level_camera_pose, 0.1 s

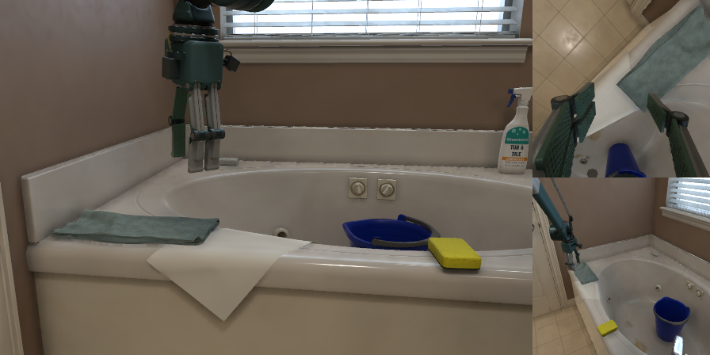R -146 149 847, -8 99 10, -60 -12 79, 90. Camera 847, 0 23 97, 100 0 0
R464537462492599510440488579090

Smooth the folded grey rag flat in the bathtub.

R462545465496600505439493579050
